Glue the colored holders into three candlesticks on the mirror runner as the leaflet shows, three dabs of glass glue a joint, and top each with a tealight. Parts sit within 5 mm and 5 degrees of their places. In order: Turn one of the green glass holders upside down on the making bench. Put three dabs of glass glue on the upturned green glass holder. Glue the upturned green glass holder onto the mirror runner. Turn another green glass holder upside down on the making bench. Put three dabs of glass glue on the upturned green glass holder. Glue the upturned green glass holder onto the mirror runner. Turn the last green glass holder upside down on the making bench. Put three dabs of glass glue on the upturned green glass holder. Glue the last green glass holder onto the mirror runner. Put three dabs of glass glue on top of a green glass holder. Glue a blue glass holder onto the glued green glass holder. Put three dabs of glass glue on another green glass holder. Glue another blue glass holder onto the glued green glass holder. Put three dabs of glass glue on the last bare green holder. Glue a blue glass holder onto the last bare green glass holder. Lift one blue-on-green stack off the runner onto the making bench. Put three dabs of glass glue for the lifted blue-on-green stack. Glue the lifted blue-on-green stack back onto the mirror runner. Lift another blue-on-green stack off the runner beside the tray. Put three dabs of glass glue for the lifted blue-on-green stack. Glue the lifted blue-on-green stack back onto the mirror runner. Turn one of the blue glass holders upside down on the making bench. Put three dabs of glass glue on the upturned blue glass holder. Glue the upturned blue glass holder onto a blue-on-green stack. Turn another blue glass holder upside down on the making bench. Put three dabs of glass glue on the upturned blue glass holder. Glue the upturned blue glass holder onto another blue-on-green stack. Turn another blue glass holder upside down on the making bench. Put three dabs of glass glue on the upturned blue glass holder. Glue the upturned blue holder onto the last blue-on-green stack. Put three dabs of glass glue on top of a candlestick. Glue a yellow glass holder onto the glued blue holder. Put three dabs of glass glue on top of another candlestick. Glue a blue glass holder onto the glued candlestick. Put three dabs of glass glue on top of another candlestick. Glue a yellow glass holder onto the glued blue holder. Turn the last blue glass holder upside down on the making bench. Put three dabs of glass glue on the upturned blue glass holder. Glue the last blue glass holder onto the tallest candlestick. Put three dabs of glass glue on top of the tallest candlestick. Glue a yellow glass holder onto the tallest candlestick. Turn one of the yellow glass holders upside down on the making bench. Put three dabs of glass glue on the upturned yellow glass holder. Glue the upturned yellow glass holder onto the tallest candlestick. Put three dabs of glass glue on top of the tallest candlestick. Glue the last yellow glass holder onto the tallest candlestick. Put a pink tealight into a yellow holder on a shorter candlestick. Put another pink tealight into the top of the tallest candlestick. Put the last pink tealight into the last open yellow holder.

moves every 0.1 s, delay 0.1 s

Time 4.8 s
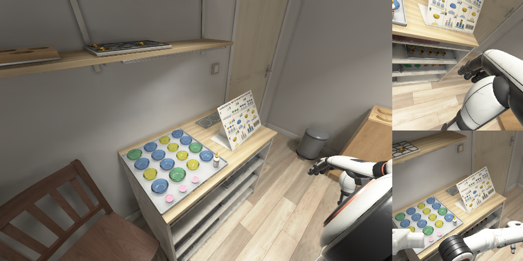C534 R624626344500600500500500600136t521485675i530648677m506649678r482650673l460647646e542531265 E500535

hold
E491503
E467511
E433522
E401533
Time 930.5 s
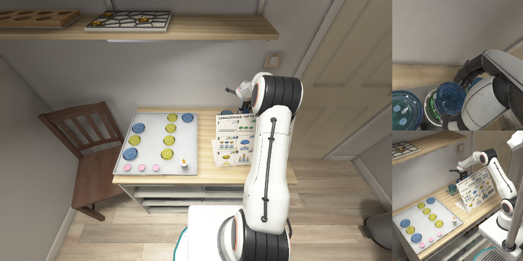C549 R582682450501600501563498577074t526519676i533615678m508613678r486561579l469560572e550560336 E500550

R498506497499493500500
Rt493519498
hold
hold
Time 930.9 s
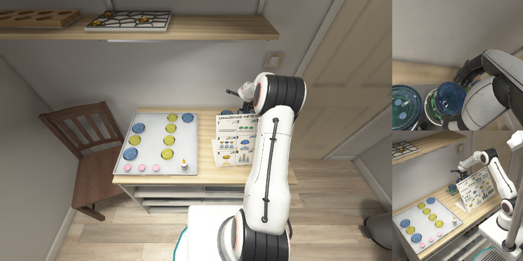C549 R582682450501600501558499582074t524519676i533615678m509613678r486561579l469560572e551560335 E500550

hold
hold
hold
Rt495519498i500489499
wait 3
R500507497500500501500
R500507497500502501500t494519497
R499507496499503500500
R499508497499502500500
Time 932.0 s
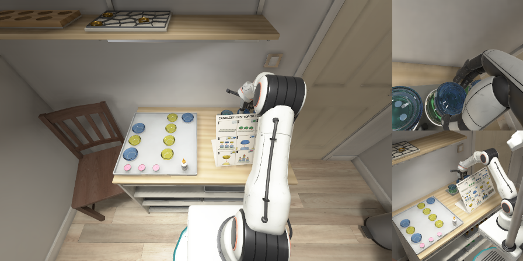C549 R582682450500600502560499580074t523519676i533615678m509613678r486561579l469560572e551560335 E500550

R500508497499502500500
hold
Rt499519498i499491499
R500507496499500500500
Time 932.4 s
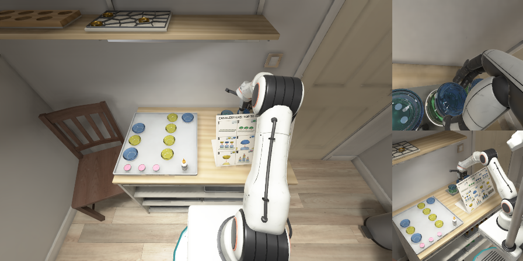C549 R582682450501600501563498578074t519518676i534614678m509614678r486561579l469560572e551560336 E500550

hold
hold
Rt501519499i499491500
hold
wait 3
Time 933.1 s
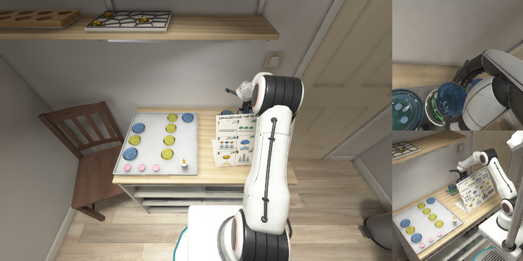C549 R582682450501600501563498578074t520518676i534614678m509614678r486561579l469560572e551560336 E500550

hold
Rt502519498m500490498
hold
hold
hold
hold
hold
hold
Rt503519498
hold
hold
hold
hold
hold
hold
hold
Rt504520498
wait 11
Rt505520498i498490499m499490498
hold
hold
hold
hold
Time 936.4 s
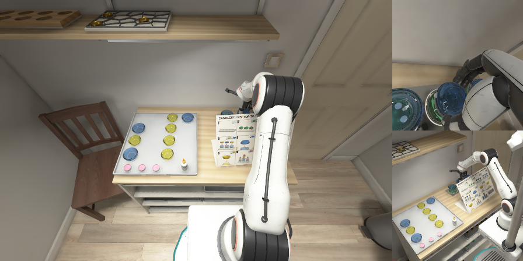C549 R582682450501600501562499579074t521518676i534615678m509614678r486561579l469560572e551560336 E500550

hold
hold
hold
hold
hold
hold
hold
hold
hold
hold
hold
hold
hold
hold
hold
hold
Rt506520498m499491499
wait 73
Rt506520498i497490499m501491499
hold
hold
hold
hold
hold
hold
hold
hold
hold
hold
hold
hold
hold
hold
hold
hold
hold
hold
hold
hold
hold
hold
hold
hold
hold
hold
hold
hold
hold
hold
hold
hold
hold
hold
hold
hold
hold
Rt505520498i499490500m499491499
hold
hold
hold
hold
hold
hold
hold
hold
hold
hold
hold
hold
hold
hold
hold
hold
hold
hold
hold
hold
hold
hold
hold
hold
hold
hold
hold
hold
hold
hold
hold
hold
hold
hold
hold
hold
hold
hold
hold
Rt504520498i499490499
hold
hold
hold
hold
hold
hold
hold
hold
hold
hold
hold
hold
hold
hold
hold
hold
hold
hold
hold
hold
hold
hold
hold
hold
hold
hold
hold
hold
hold
hold
hold
hold
hold
hold
hold
hold
hold
hold
hold
hold
hold
hold
hold
hold
hold
hold
hold
hold
hold
hold
hold
hold
hold
hold
hold
R500506497
R500506497499500500500
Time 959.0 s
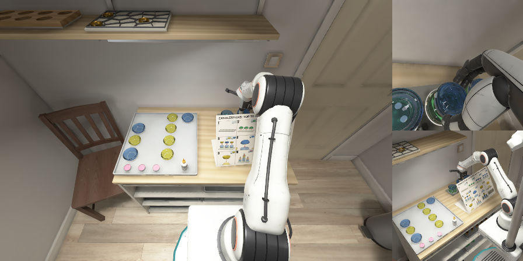C549 R582682450501600501562498578074t521519676i533615678m509614678r486561579l469560572e551560336 E500550

R500505497499499500500
R500504497
R500504497500500501500
hold
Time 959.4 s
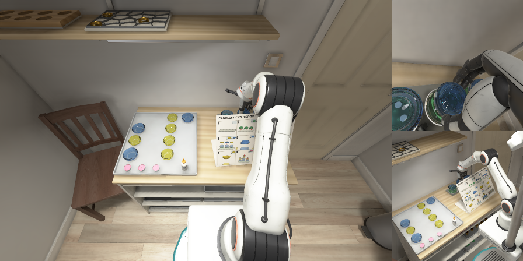C549 R582681450501600501561499579074t522519676i533615678m509614678r486561579l469560572e551560335 E500550

R500504497499500500500
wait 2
Rt502517498i500491499m500492499
Rt501514499i500493500m500494500
Rt500511499i500494500m500495500
Rt500509500i499495500
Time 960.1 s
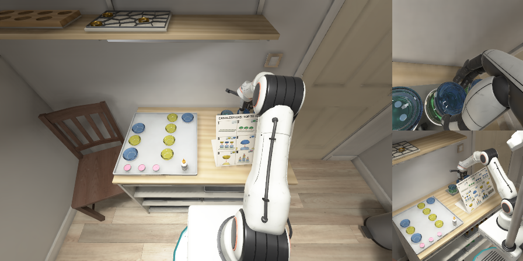C549 R582681450501600501560499580075t522519676i534616678m509614678r486561579l469560572e551560335 E500550

Rt500508500m500496500
Rt500507500i500496500
hold
Rt500506499m500496499r500500501l501499501
Rr500499501
Rt499506500r500499502l501499501
Rt499506500m500497500l501499501
hold
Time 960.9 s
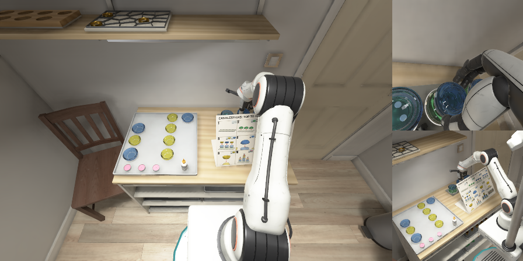C549 R582682450501600501561499579076t522518677i534616678m509614678r486560581l470558574e551560335 E500550

Rt500504500i500497500m500498500
R500503497t500501500i500499500m500499500
R500502497t500499500i500501500m500501500l500501499
R500501497t500499500i500501500m500501500
Rt500498500i500502500m500502500
Rt500497500i500502500m500502500
Rt500494500i500505500m500506500r500499501l500499502
Rt500492500i499509500m500510500r500499503
Rm500508500r500496505l501496505
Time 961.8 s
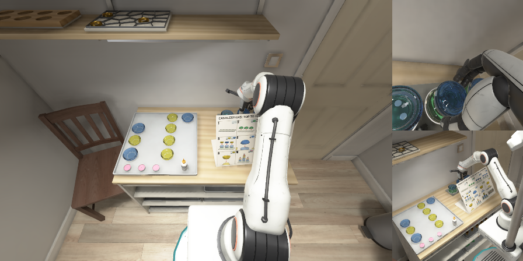C549 R582682449501600500561499579084t522514677i534620678m509619678r486560582l469559574e551560335 E500550

Rt499496500i500502500m500503500r500498508l500499504
Rl500499503
Rr500501505l501500502
Rr500500503l501500502
